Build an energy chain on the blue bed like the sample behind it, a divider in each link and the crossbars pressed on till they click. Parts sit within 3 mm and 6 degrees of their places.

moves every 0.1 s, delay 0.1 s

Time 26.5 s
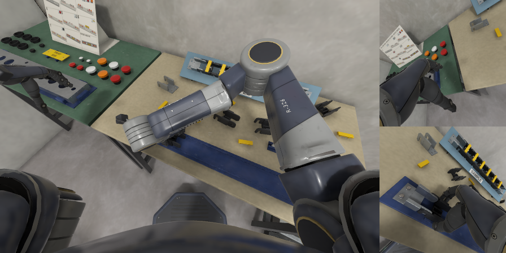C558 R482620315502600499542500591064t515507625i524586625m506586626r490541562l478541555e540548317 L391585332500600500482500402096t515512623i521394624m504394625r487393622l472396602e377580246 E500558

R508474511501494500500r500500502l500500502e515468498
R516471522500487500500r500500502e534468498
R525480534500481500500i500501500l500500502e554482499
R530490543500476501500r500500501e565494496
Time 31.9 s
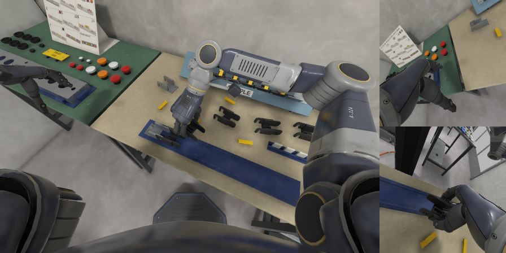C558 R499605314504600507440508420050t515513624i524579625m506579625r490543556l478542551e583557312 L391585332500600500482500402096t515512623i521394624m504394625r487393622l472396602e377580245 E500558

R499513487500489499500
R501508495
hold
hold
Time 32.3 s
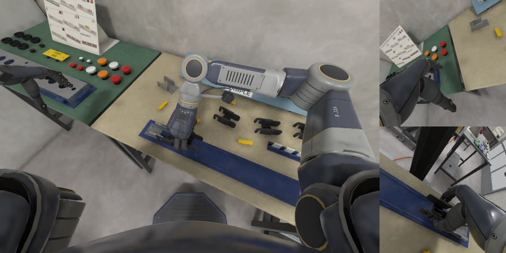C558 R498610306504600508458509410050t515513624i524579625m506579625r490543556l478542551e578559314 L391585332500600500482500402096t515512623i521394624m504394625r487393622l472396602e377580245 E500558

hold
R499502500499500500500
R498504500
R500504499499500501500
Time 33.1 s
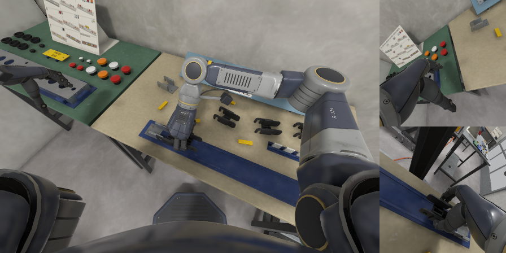C558 R497612307503600506458507410050t515513624i524579625m506579625r490543556l478542551e578561314 L391585332500600500482500402096t515512623i521394624m504394625r487393622l472396602e377580245 E500558

R501504501496500502500
R502506501495500502500
R503508501495500502500
R502510500
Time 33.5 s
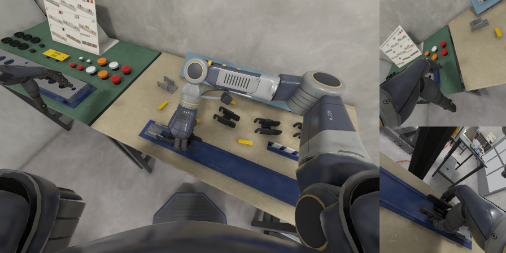C558 R498615308501600500457501410050t515513624i524579625m506579625r490543556l478542551e578564313 L391585332500600500482500402096t515512623i521394624m504394625r487393622l472396602e377580245 E500558

R501512499
R500511499e499503500
R500509499e499502500
R501507500e499502500
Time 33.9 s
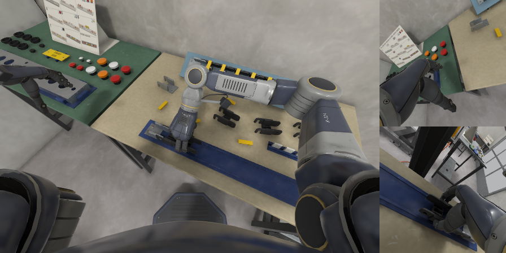C558 R498620308500600499458499409050t515513624i524579625m506579625r490543556l478542551e578567313 L391585332500600500482500402096t515512623i521394624m504394625r487393622l472396602e377580245 E500558

R501505499
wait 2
R501500499t500511499i500495499m500495499
R501499499t501500500i500500501m500499500
Rt500499500i500502500m500501500
R501499499t500498500i500503500m500503500
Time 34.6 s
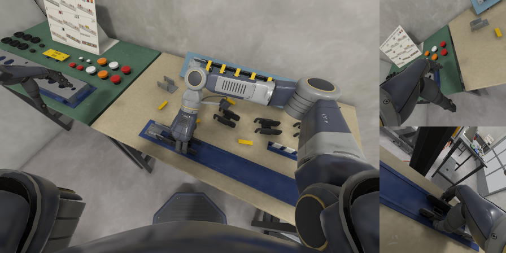C558 R498621308500600499458499409054t515511624i524580626m507580626r490543556l478542551e578567313 L391585332500600500482500402096t515512623i521394624m504394625r487393622l472396602e377580245 E500558

Rt500497500i500504500m500504500
Rt500495500i500505500m500506500r500499502l500499501
Rt500497500r500496503l501497503
Rr500499505l501498505
R501498499r500499503
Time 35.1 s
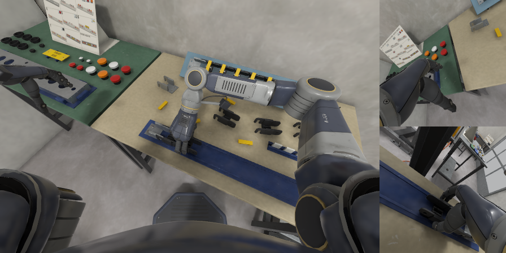C558 R498621308500600499458499409063t515507624i524585626m507586626r490541558l478540552e578567313 L391585332500600500482500402096t515512623i521394624m504394625r487393622l472396602e377580245 E500558

R501491499r500501505l500500502
R501481499500501500500l500500502
R503466500500505500500e506485500
R507455501500509500500r500500502l500500502e515478497
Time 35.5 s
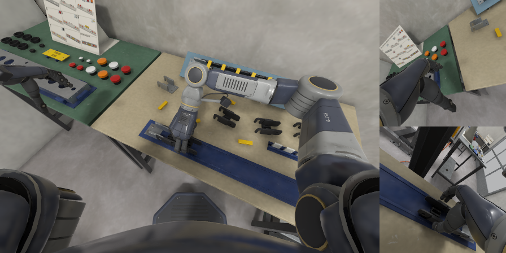C558 R498617308500600499457499410064t515507624i524586626m507587625r490541563l479539556e578566313 L391585332500600500482500402096t515512623i521394624m504394625r487393622l472396602e377580245 E500558

R518452503500513500500l500500502e524476492
R530456506500516500500e534478485
R543470511500517500500r500499501l501500501e544486476
R552485513500518500500e547496468
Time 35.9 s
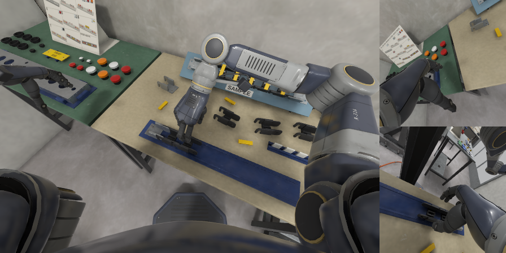C558 R505597310500600499441499419064t515507624i524586625m507587625r490541565l478539559e589556309 L391585332500600500482500402096t515512623i521394624m504394625r487393622l472396602e378580245 E500558

R557494514500519500500e547501462
R557498515500520500500e541503460
R556500515500521500500e536504458
R556501515500522500500e530503459
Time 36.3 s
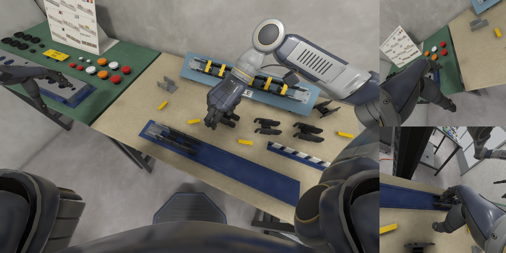C558 R528593316499600499420499440064t515507624i524586625m507587625r490540566l479539559e609556293 L391585332500600500482500402096t515512623i521394624m504394625r487393622l472396602e377580245 E500558

R556501514500522500500e526502458
R556499514500523499500e520501462
R557499515500524499500e516500464
R557500515500524500500e512500468
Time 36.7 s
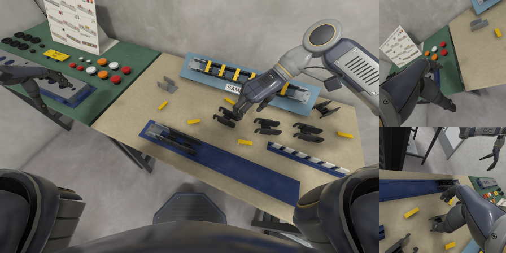C558 R553593323499600500404499470064t515507624i524586625m507587625r490540566l479539559e621557274 L391585332500600500482500402096t515512623i521394624m504394625r487393622l472396602e377580245 E500558

R556500515500524500500e509498472
R556500514500524499500e507500474
R556499514500524499500e505499479
R555499515500524499500e504496483
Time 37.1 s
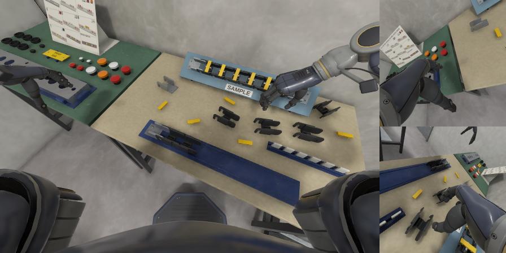C558 R578593330499600500400499507064t515507624i524586625m507587625r490540566l479539559e626557260 L391585332500600500482500402096t515512623i521394624m504394625r487393622l472396602e377580246 E500558

R555500515500524499500e501497488
R555499515501523499500e502496492
R556500515501523499500e502495496
R556500514500522499500e501497501
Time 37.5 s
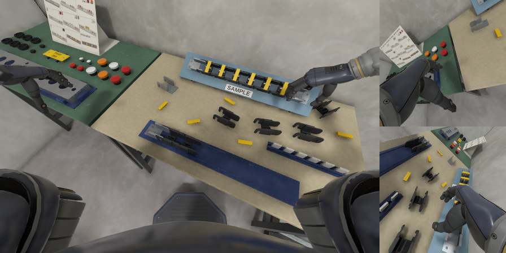C558 R602593337499600500410499543064t515507624i524586625m507587625r490540566l479539559e627555254 L391584332500600500482500402096t515512623i521394624m504394625r487393622l472396602e377580246 E500558

R555498515500521499500e499496506
R555500515500521499500e498496510
R555500515500520499500e497494516
R555502515501519499500e496497521
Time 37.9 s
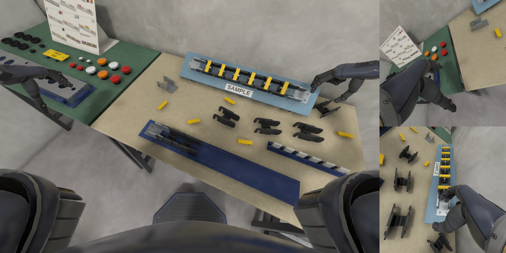C558 R627593344499600500429500570064t515507624i524586625m507587625r490540566l479539559e627554256 L391584332500600500482500402096t515512623i521394624m504394625r487393622l472396602e377580246 E500558

R551511515501518499500e494502523
R546522513500517499500e493505526
R533533509500514499500e494512518
R518539506500512499500e497518507
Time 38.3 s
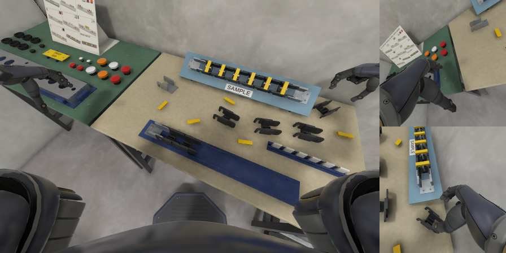C558 R650598350499600500451500587064t515507624i524586625m507587625r490540566l479539559e624554266 L391585332500600500482500402096t515512623i521394624m504394625r487393622l472396602e377580246 E500558

R507533503500508499500e499517501
R501522500501504499500e501511497
R499511499e501506497
hold
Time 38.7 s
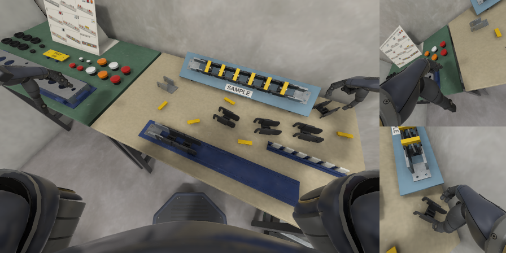C558 R656613352500600500463500593064t515507624i524586625m507587625r490540566l479539559e623561267 L391585332500600500482500402096t515512623i521394624m504394625r487393622l472396602e377580245 E500558

R499499500500500500500
hold
hold
hold
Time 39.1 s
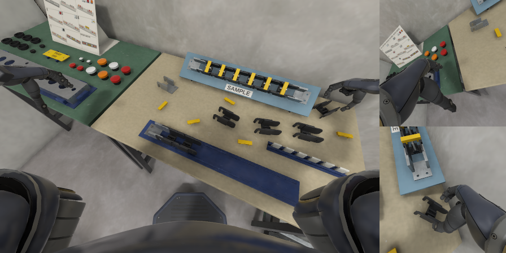C558 R656613352500600500463500593064t515507624i524586625m507587625r490540566l479539559e623561267 L391585332500600500482500402096t515512623i521394624m504394625r487393622l472396602e377580245 E500558

hold
hold
R498499499
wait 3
R499505499
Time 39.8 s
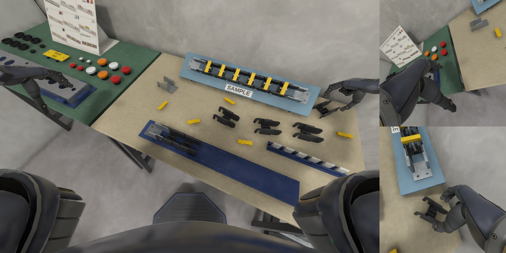C558 R655613352500600500463500593064t515507624i524586625m507587625r490540566l479539559e623561267 L391585332500600500482500402096t515512623i521394624m504394625r487393622l472396602e377580245 E500558

R499512499
R499516499
R500516499
R500513499
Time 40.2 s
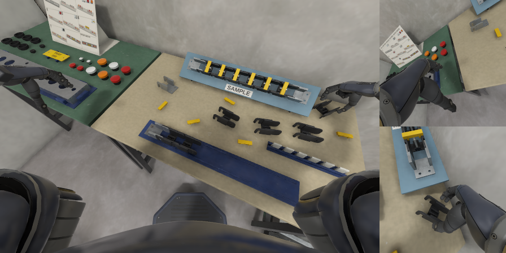C558 R655618352500600500463500593064t515507624i524586625m507587625r490540566l479539559e623564267 L391585332500600500482500402096t515512623i521394624m504394625r487393622l472396602e377580245 E500558

R499509499
R499504499
hold
hold
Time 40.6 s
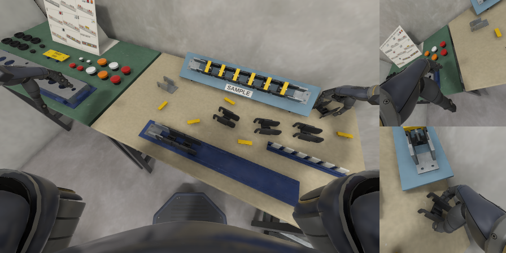C558 R655623352500600500463500593064t515507624i524586625m507587625r490540566l479539559e623566268 L391585332500600500482500402096t515512623i521394624m504394625r487393622l472396602e377580245 E500558

Rt500505500i500496500m500496500
R499500500t500506500i500495500m500495500
Ri500495500m500495500
Rt500505500i500495500m500495500
Rt500499500i500495500m500495500
Rt500501500i500499500m500499500
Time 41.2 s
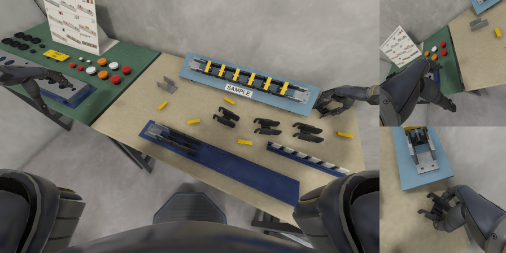C558 R655623352500600500463500593053t515512624i524580626m507580626r490540566l479539559e622566268 L391585332500600500482500402096t515512623i521394624m504394625r487393622l472396602e377580245 E500558

Rt500509500i499497500m500497499r500500499
R500497499t501519498i499495499m500495498r500500497l500500498
R500490499t501522497i499491499m499491498
R499479499r500500497l501500497
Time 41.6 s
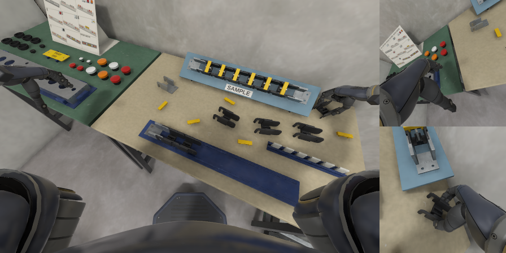C558 R655622352500600500463500593051t515513624i524580626m507580625r490540565l479539559e622566268 L391585332500600500482500402096t515512623i521394624m504394625r487393622l472396602e377580245 E500558

R497463498500501500500t501521497i499488499m500489498r500500497
R494450497500502500500l501501498e506473489
R488444496499502500500r500500497l500500498
R480445495499502500500
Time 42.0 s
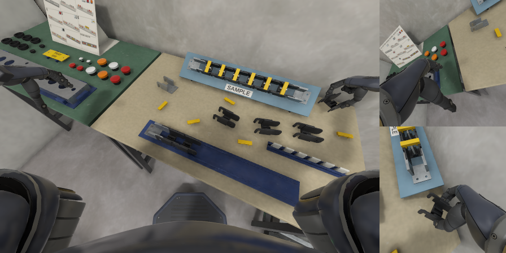C558 R654608352500600500464500593050t515514624i524579626m507579625r491540561l480539555e624558265 L391585332500600500482500402096t515512623i521394624m504394625r487393622l472396602e377580245 E500558

R467455494500503500500r500500497l500500498
R455468491500503500500e505483471
R446483489499503500500e503485470
R442495488499503500500r499501499l500501499e501487473
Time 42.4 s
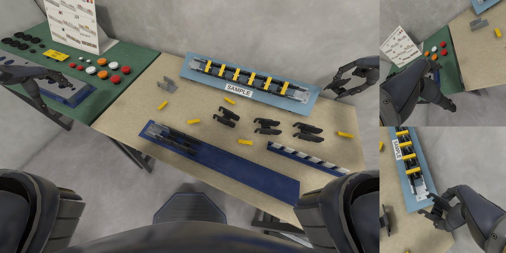C558 R640588350501600499468501595050t515514625i524579626m507579625r491540558l479540553e627549254 L391585332500600500482500402096t515512623i521394624m504394625r487393622l472396602e377580246 E500558

R440500488499503501500e500489479
R440499488499503501500e499487485
R440499489500503500500r500501499l500501499e498485489
R440500488500503500500e496481496
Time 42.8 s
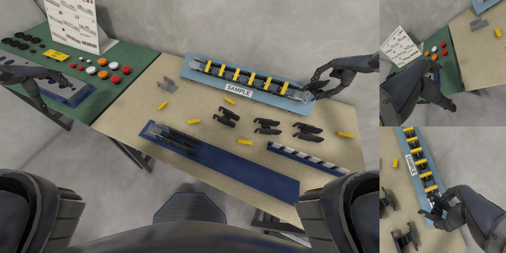C558 R615587345501600498473502596050t515514625i524579626m507579625r490541557l479541552e627543244 L391585332500600500482500402096t515512623i521394624m504394625r487393622l472396602e377580246 E500558

R441500488499503501500e498490502
R441499488499503501500r500501499e500501510
R441499488499504501500e500503517
R441500488499504501500e499504525
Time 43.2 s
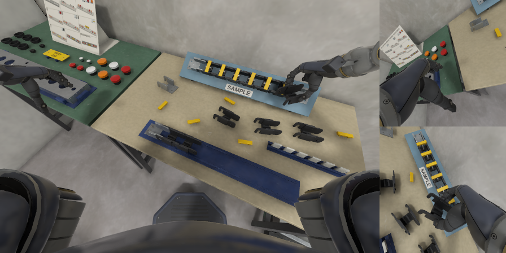C558 R588587340501600497477503597050t515514625i524579626m507579625r490542556l478541551e626538245 L391585332500600500482500402096t515512623i521394624m504394625r487393622l472396602e377580246 E500558

R441499489499504501500e497504533
R441499489499504500500e495505541
R441499488499504500500e490510551
R441500488499503501500e484513557
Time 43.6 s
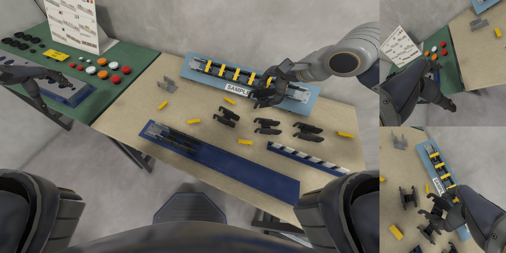C558 R562587335501600496483505598050t515514625i524579626m507579625r490542556l478541551e625539258 L391585332500600500482500402096t515512623i521394624m504394625r487393622l472396602e377580246 E500558

R442500488499503501500e475513562
R442499488499504500500e466502563
R441499488499504500500
R441499488499503500500
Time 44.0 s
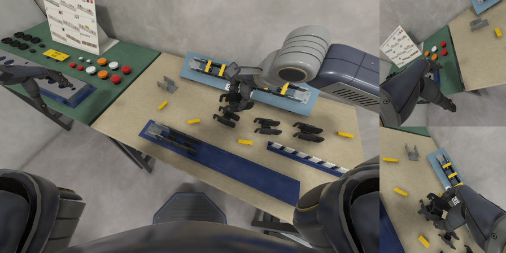C558 R536587330500600494489506599050t515514625i524579626m507579625r490542556l478541551e615543284 L391585332500600500482500402096t515512623i521394624m504394625r487393622l472396602e377580246 E500558

R441499488499503500500
R441499488499503500500e439485542
R442500488500503500500e436486534
R442501488500503501500t502522496m499490498r500501500e436492527
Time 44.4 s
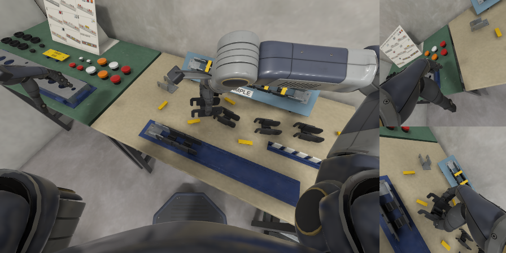C558 R510587325500600493493507600050t515514625i524579626m507579625r490542556l478541551e591537306 L391585332500600500482500402096t515512623i521394624m504394625r487393622l472396602e377580245 E500558

R444509488499503501500e437500521
R449519489e441500513
R464531492500501500500e456506508
R479537495500502501500e472515506
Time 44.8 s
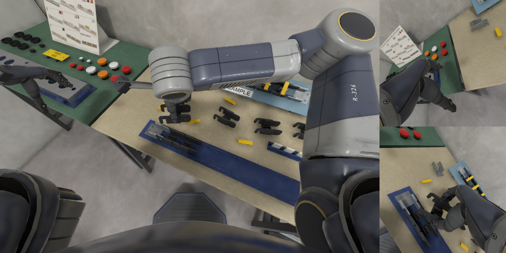C558 R486591321500600492498508600050t515514624i523579626m506579625r490543556l478541551e563535315 L391585332500600500482500402096t515512623i521394624m504394625r487393622l472396602e378580245 E500558

R491532497e485516504
R498521498
R501510499
R501503498500500500500
